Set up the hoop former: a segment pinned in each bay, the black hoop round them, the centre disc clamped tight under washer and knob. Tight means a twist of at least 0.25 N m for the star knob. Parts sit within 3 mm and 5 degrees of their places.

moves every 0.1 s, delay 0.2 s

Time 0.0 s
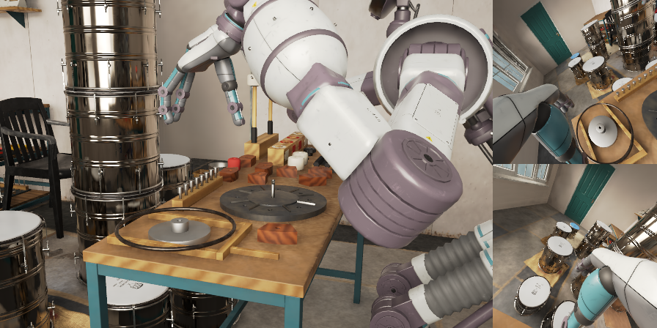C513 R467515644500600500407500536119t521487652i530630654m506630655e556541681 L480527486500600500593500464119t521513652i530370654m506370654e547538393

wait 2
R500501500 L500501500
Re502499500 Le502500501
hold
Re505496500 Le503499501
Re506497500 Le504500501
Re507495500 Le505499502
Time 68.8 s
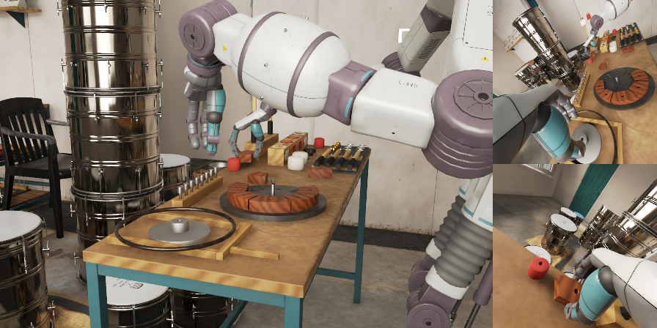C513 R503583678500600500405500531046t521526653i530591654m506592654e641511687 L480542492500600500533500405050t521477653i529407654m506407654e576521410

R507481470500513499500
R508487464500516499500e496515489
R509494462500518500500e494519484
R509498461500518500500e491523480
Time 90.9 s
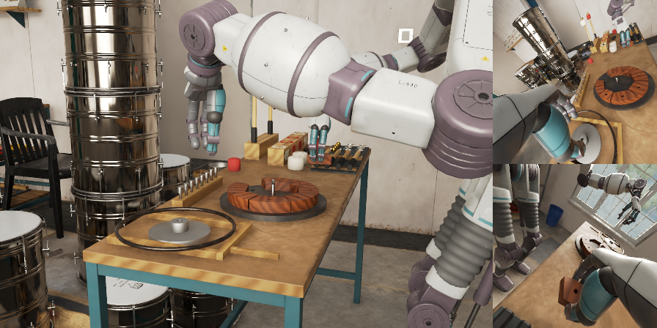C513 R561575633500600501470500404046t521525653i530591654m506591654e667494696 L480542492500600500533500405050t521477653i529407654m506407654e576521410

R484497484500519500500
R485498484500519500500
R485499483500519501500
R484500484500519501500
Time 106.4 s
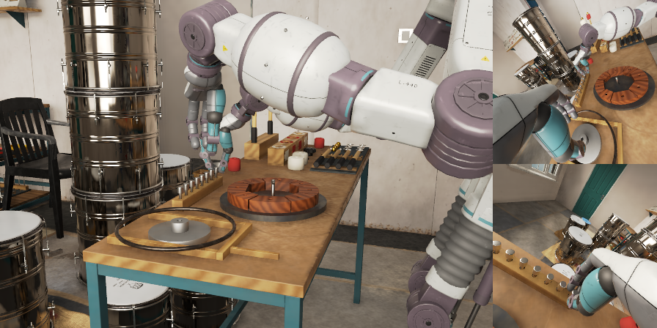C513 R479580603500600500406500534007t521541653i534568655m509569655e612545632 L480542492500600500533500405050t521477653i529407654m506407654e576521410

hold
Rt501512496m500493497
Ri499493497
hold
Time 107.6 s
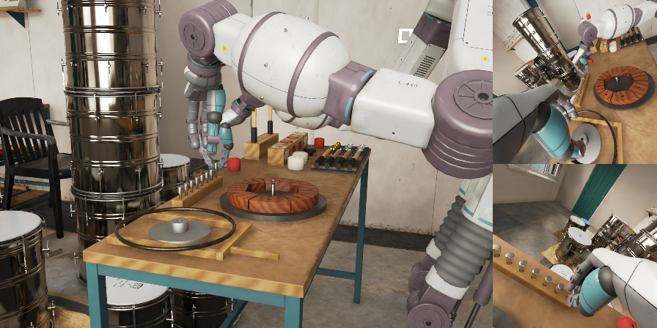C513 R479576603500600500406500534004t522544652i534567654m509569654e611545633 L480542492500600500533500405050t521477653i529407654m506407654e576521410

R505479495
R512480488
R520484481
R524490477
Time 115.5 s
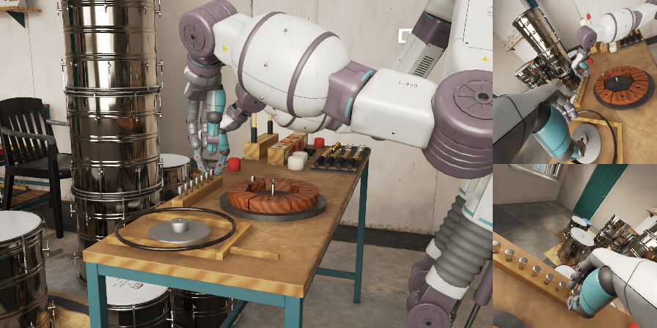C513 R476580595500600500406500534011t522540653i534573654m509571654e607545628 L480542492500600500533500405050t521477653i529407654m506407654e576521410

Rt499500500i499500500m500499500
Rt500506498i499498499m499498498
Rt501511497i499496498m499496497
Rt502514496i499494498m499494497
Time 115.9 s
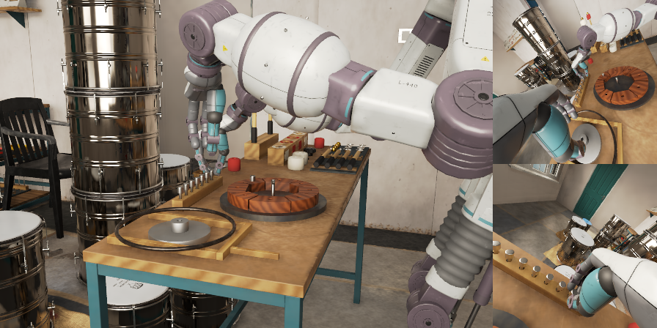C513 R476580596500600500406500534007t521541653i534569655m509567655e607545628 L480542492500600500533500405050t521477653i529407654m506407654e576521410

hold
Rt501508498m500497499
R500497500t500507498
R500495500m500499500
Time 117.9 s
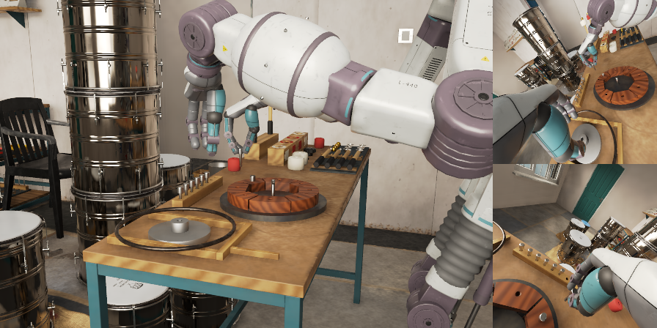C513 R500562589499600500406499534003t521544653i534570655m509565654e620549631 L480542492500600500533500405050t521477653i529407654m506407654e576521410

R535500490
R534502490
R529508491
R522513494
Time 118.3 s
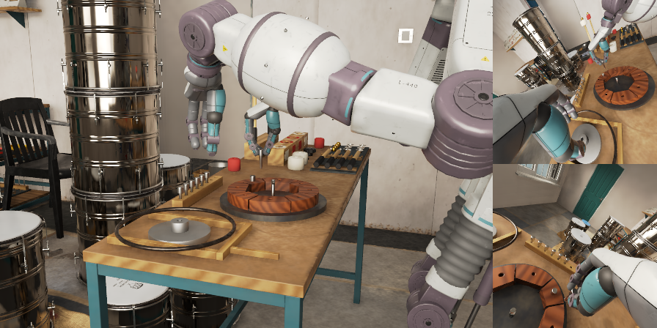C513 R514562584499600500406499534003t521544653i534569655m509565654e631551632 L480542492500600500533500405050t521477653i529407654m506407654e576521410

R515513496t500509498i498493498m500498500
R510510497
R505505498
Ri498492497
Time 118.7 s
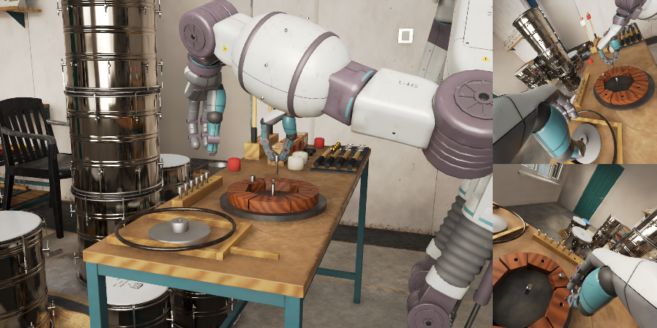C513 R524567581500600500406500534003t521544653i534569655m509565654e640552631 L481542492500600500533500405050t521477653i529407654m506407654e576521410

hold
hold
R499502501
R499504501
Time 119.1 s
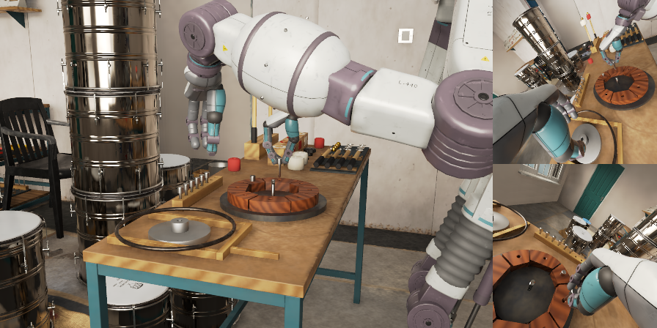C513 R525568581500600500406500534003t521543653i534569655m509565655e642552631 L480542492500600500533500405050t521477653i529407654m506407654e576521410

R500504501
R500504500e500499504
R500505500
R500506500
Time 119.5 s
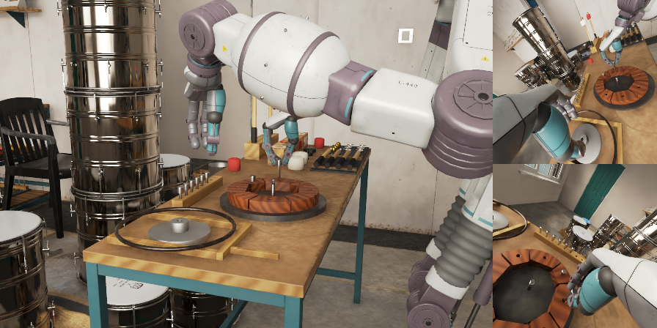C513 R525569581500600500406500534003t521543653i534569655m509565655e642552631 L480542492500600500533500405050t521477653i529407654m506407654e576521410

R500508500
R500510500
R500511500
R500510501
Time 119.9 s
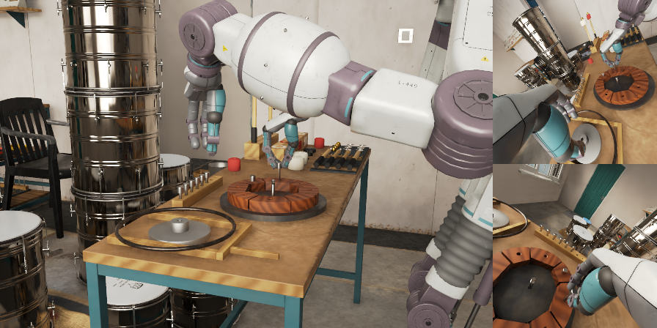C513 R525572581500600500406500534003t521543653i534569655m509565655e643552632 L480542492500600500533500405050t521477653i529407654m506407654e576521410

R500509501
R500508501
R500506500
R500505500
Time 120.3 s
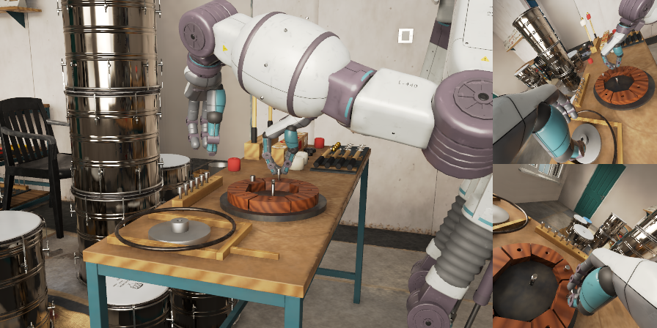C513 R525576581500600500406500534003t521543653i534569655m509565655e645552632 L480542492500600500533500405050t521477653i529407654m506407654e576521410

R500505500
R500505500
hold
hold
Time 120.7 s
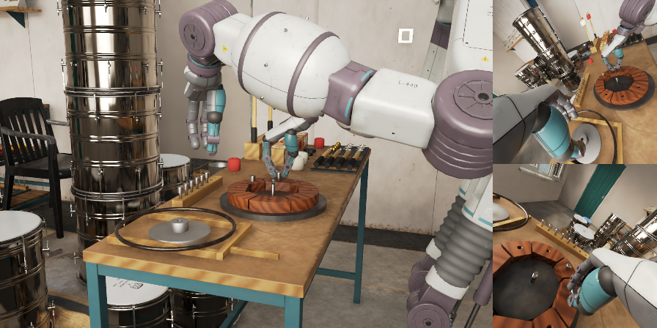C513 R525578581500600500406500534003t521543653i534569655m509565655e646553632 L480542492500600500533500405050t521477653i529407654m506407654e576521410

R500500500
hold
Rt501508498i499494498m500499499
Rt500503500i500498500m500499500
Rt500499500i500501500m500501500
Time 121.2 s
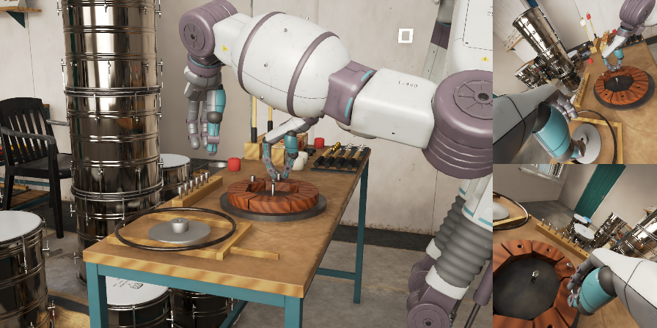C513 R525579581500600500406500534003t521543653i534569655m509565655e646553632 L480542492500600500533500405050t521477653i529407654m506407654e576521410

hold
Rt500499500m500501500
Rt500499500i499501500m500502500
Rt500497500i499503500m500504500
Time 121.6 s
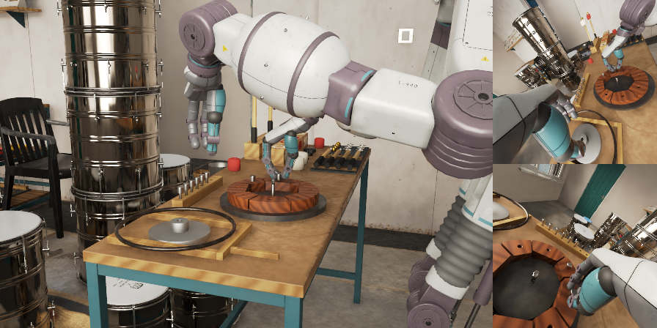C513 R525579581500600500406500534006t521542654i534571655m509566655e646553631 L480542492500600500533500405050t521477653i529407654m506407654e576521410

Rt500493499i500508499m500510500
Rt500491499i500509499m500514500
Rt500495500i500506500m500511500
Rt500499500m500505500
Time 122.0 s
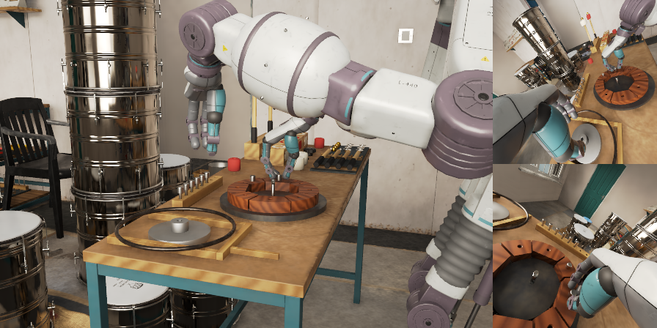C513 R525579581500600500406500534017t521537653i534576655m509573654e646553632 L480542492500600500533500405050t521477653i529407654m506407654e576521410

Rt501502500
R500499500
R501494500
R499488500
R492483501
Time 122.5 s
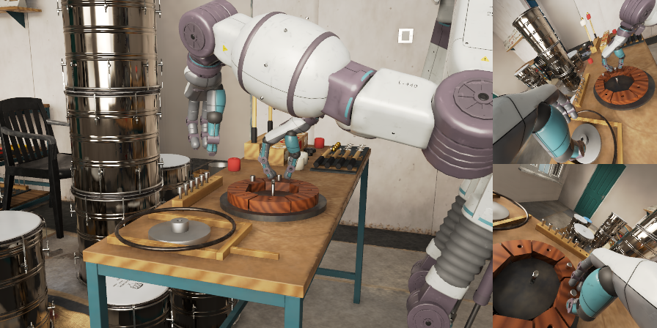C513 R525579581500600500406500534025t521535653i533580655m509580654e646553632 L480542492500600500533500405050t521477653i529407654m506407654e576521410

R483481502
R471486503e469497499
R462493503
R456498505
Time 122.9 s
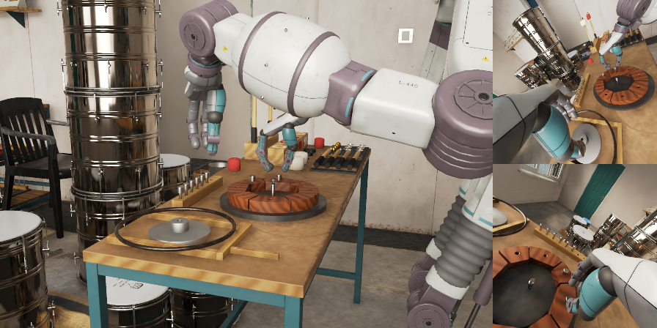C513 R522573582500600500406500534025t522535653i533580655m509580654e641553631 L481542492500600500533500405050t521477653i529407654m506407654e576521410

R456500505
R456499505
R457499505e466492496
R457499506e466491497
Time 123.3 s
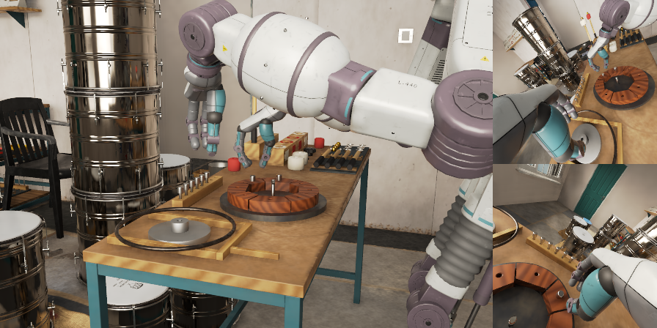C513 R505571584501600500406501534025t522535653i533580655m509580654e626551629 L480542492500600500533500405050t521477653i529407654m506407654e576521410

R457499506e467490496
R458502504e467488499
R459505504e466483509
R469513503e475486509
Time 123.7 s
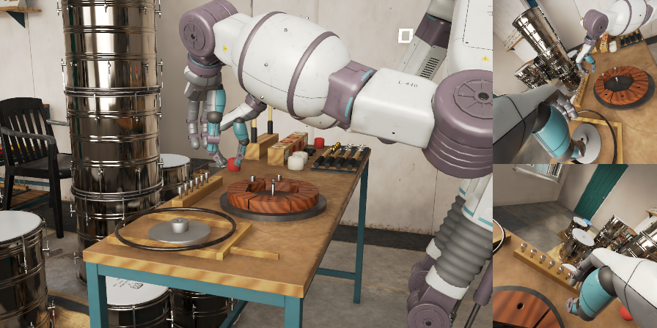C513 R488571586501600500406501534025t522535653i533580655m509580654e612547627 L481542492500600500533500405050t521477653i529407654m506407654e576521410

R480520503
R492520501
R498516501
R500509501
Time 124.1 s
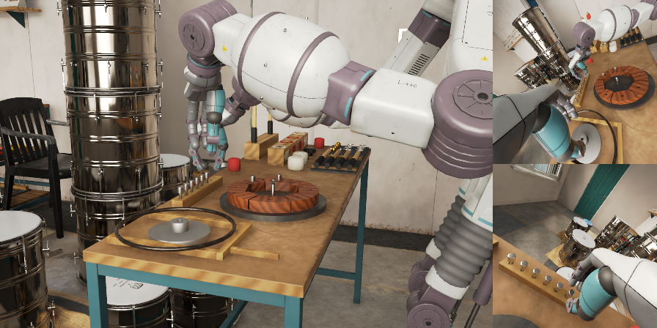C513 R474576587501600500406501534025t522535653i533580655m509580654e601542628 L480542492500600500533500405050t521477653i529407654m506407654e576520410

hold
hold
Ri500497500m500498500
Rt500504501i500494500m500495500
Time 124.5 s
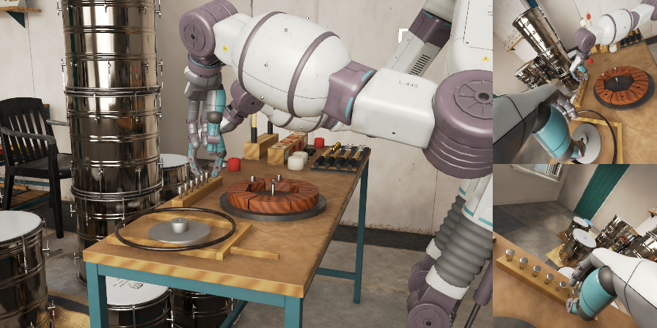C513 R473580587500600500406500534025t522535653i533580655m509580654e602543628 L480542492500600500533500405050t521477653i529407654m506407654e576521410

Ri500494500m500495500
Rt500504500i500493499m500495500
Rt500506500i500493500m500495500
Rt500506500i500494500m500495500
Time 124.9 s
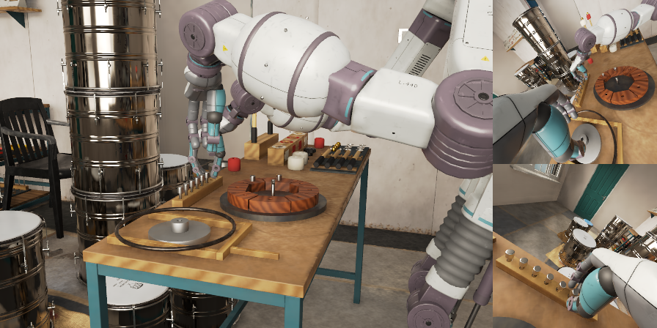C513 R473580587500600500406500534016t522538654i533575655m509576655e602543628 L480542492500600500533500405050t521477653i529407654m506407654e576521410

Ri500495500m500495500
Rt500501500m500498500
Rt500506498i499497499m500498499
R500501500t501512496i499495498m500496497
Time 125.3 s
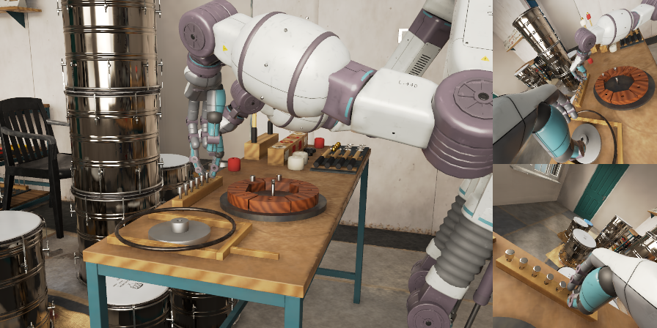C513 R473580587500600500406500534007t522542654i534568655m509571655e602543628 L480542492500600500533500405050t521477653i529407654m506407654e576521410

Rt501516494i499494497m499494496
Rt501514495i499494497
Rt501514496i498493498m499492497
Rt501512496
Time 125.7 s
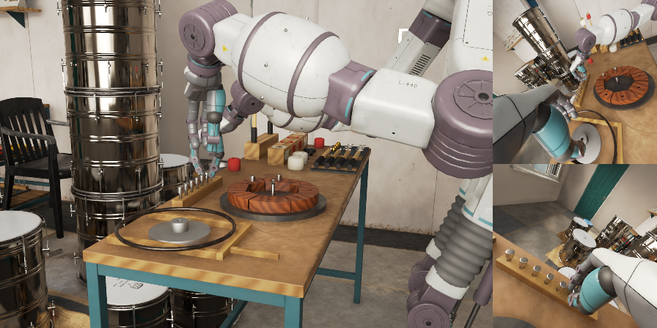C513 R473580587500600500406500534003t522545653i534567654m509571654e602543628 L480542492500600500533500405050t521477653i529407654m506407654e576521410

hold
hold
R500498500
R500495500
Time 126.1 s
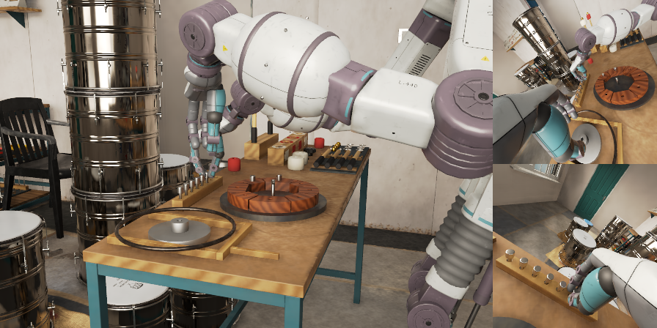C513 R473580587500600500406500534003t522545653i533566655m508571655e602543628 L480542492500600500533500405050t521477653i529407654m506407654e576521410

R500491500
R500489500
R500487500
R501486500
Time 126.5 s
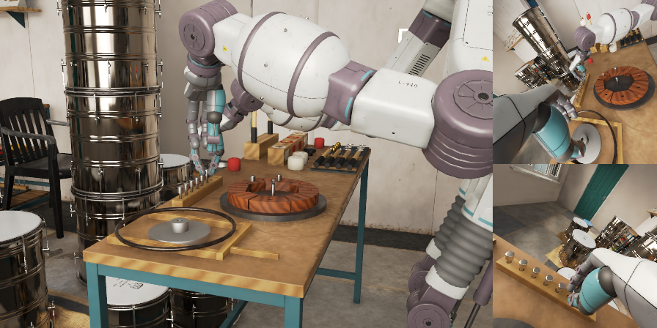C513 R473578587500600500406500534003t522545653i533566655m508571655e602543628 L480542492500600500533500405050t521477653i529407654m506407654e576521410

R503481499
R507477498
R516477496e503499506
R526480493e510502508
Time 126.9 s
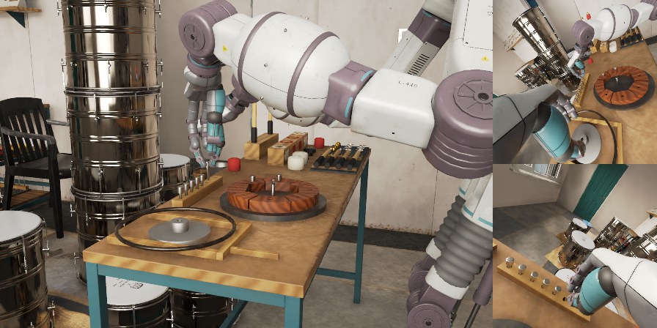C513 R474571587500600500406500534003t522545653i533566655m508571655e601542628 L480542492500600500533500405050t521477653i529407654m506407654e576521410

R533485492
R535488491
R536493491
R537496491
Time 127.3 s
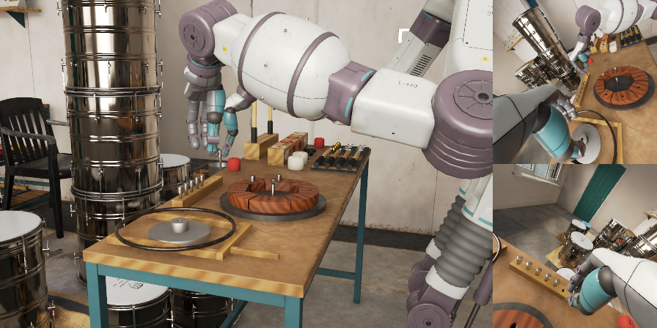C513 R485563584499600500406499534003t522545653i533566655m508571655e605543631 L480542492500600500533500405050t521477653i529407654m506407654e576521410

R537499490
R537500490e523506504
R537500490
R536501490
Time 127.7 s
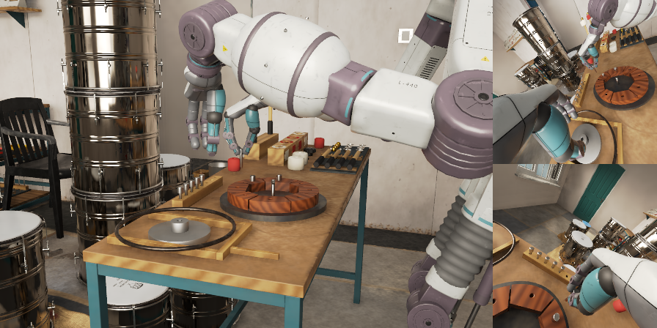C513 R500561580499600500406499534003t522545653i533566655m508571655e615547632 L480542492500600500533500405050t521477653i529407654m506407654e576521410

R536501491
R536501492
R537501491e524504503
R538501491e524503504
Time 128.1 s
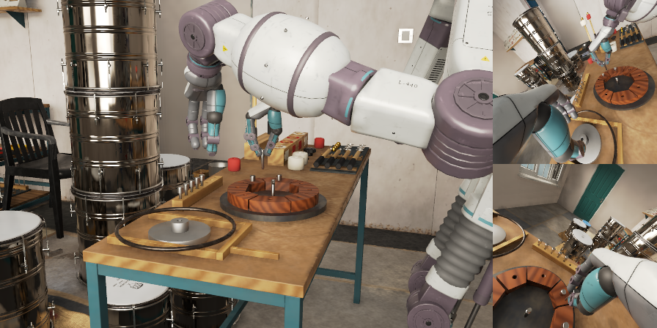C513 R515561577499600500406499534003t522545653i533566655m508571655e625549633 L480542492500600500533500405050t521477653i529407654m506407654e576521410

R537502491e525503503
R535505491e526503501
R529511492
R522514494m500491496
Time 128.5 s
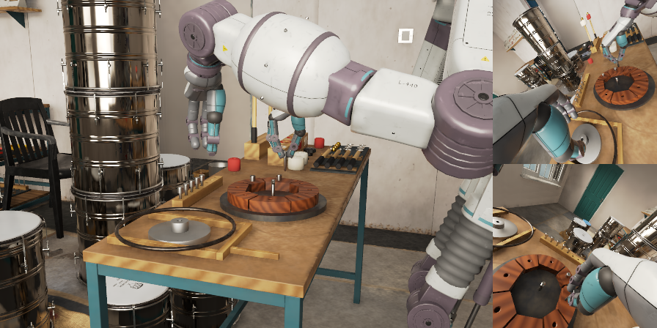C513 R530562573499600500406499534003t522545653i533566655m508571655e636551634 L480542492500600500533500405050t521477653i529407654m506407654e576521410

R515514495
R510510498
R505506499
R502502500
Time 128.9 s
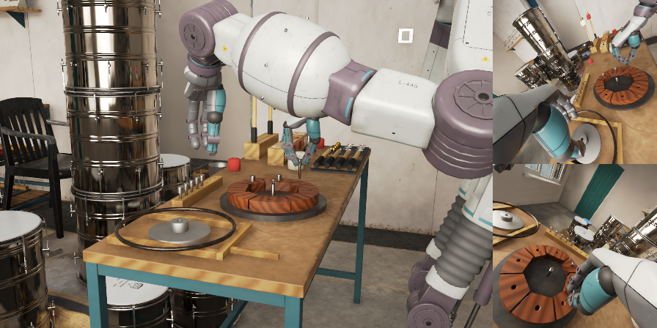C513 R539567570500600500406500534003t522545653i533566655m509571654e645552634 L481542492500600500533500405050t521477653i529407654m506407654e576521410

hold
hold
R500502499502500502500
R500503498504500503500
R501504498
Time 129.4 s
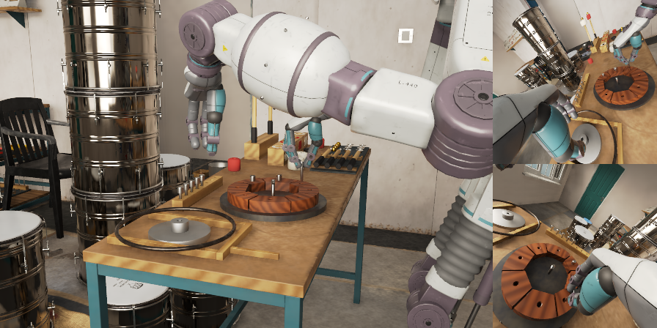C513 R540568570500600500406500534003t522545653i533566655m509571654e647552634 L480542492500600500533500405050t521477653i529407654m506407654e576521410

R500503499501500501500
R500505500
R500506500
R500508500
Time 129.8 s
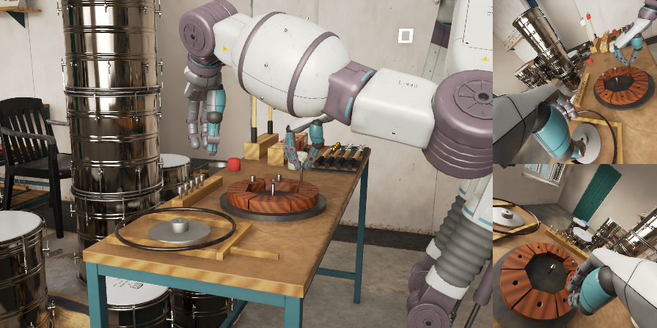C513 R540569570497600503406496534003t522545653i533566655m509571654e648552634 L480542492500600500533500405050t521477653i529407654m506407654e576521410

R500509500
R500511500e503498504
R500511500
R500509500
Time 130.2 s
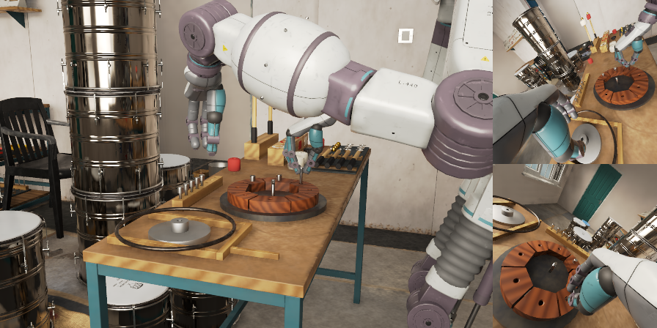C513 R540573570497600504406496534003t522545653i533566655m509571654e649552634 L480542492500600500533500405050t521477653i529407654m506407654e576521410

R501508500
R500506500
R500505500
R499504500
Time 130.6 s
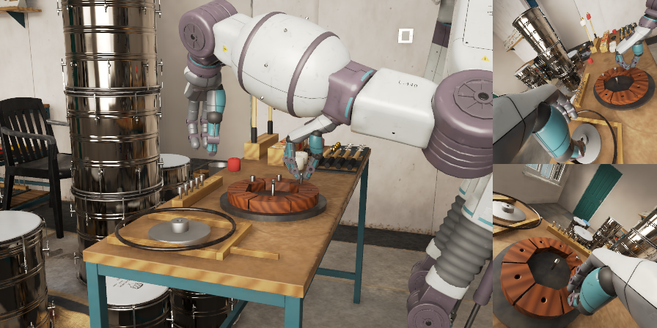C513 R540577570497600504406496534003t522545653i533566655m509571654e650551635 L480542492500600500533500405050t521477653i529407654m506407654e576521410

R500504500
R500503500
hold
hold
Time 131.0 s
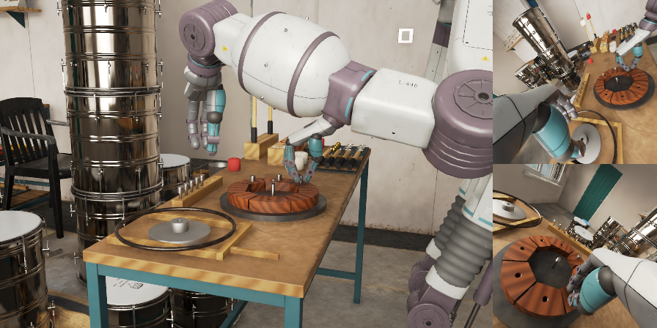C513 R540579570497600504406496534003t522545653i533566655m509571654e651551635 L480542492500600500533500405050t521477653i529407654m506407654e576521410

Rt500512497i499495498
Rt500509498i499496499m500493497
Rt500503499i500499499m500498499
Rt500500499i500501500m500501500
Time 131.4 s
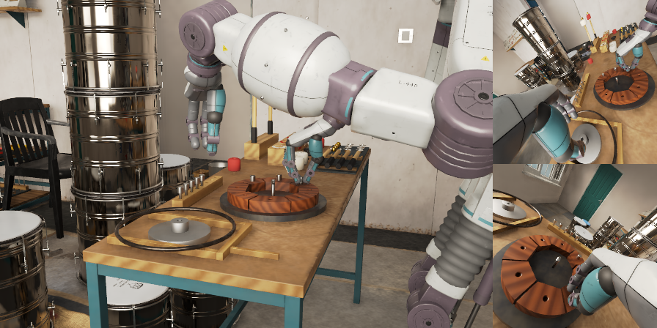C513 R540579570497600503406496534003t521545653i533566654m509571654e651551635 L480542492500600500533500405050t521477653i529407654m506407654e576521410

hold
Rt500499500i500501500m500501500
Ri499501500
Rt500497500i499503500m500503500
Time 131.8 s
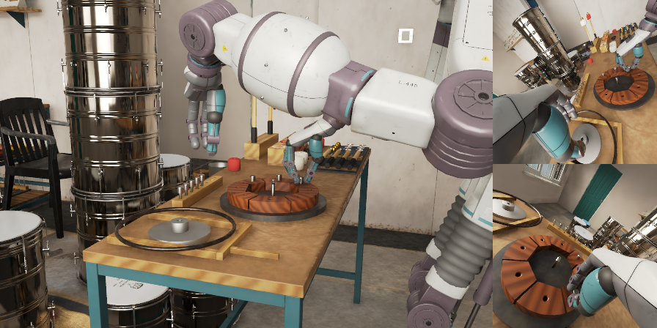C513 R540579570497600503406496534006t521543653i534567655m509572655e651551635 L480542492500600500533500405050t521477653i529407654m506407654e576520410

Rt501493500i500510500m500507499
Rt501490500i500514500m500509499
Rt500494500i501510500m500505500
Rt500499500
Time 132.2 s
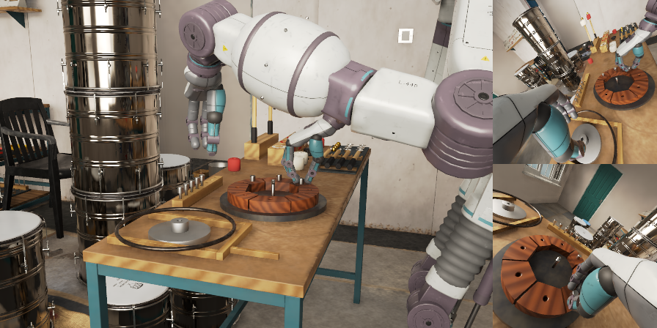C513 R540579570497600503406496534016t522538653i533573655m509577654e651551635 L480542492500600500533500405050t521477653i529407654m506407654e576520410

hold
R500499500
R500494500499500499500
R498488501497500498500
R492482502497500497500
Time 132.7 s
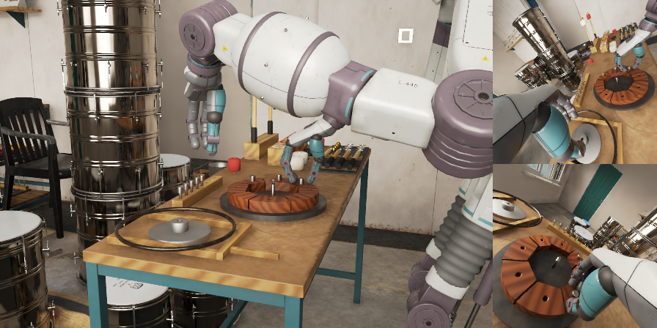C513 R540579570497600503406496534025t522535653i534581655m509581655e651551635 L480542492500600500533500405050t521477653i529407654m506407654e576521410

R483481502e477500499
R471484503e469500498
R462491505e466499496
R458497506e466499494
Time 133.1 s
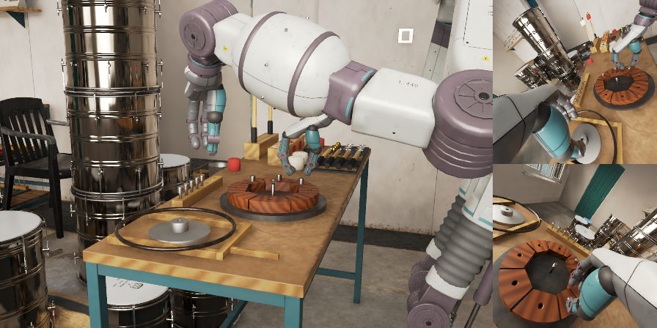C513 R537573570500600500406500534025t522535653i534581655m509581655e646551634 L481542492500600500533500405050t521477653i529407654m506407654e576520410

R456498506e467498494
R457499505e468497494
R457498505e468495495
R456499506
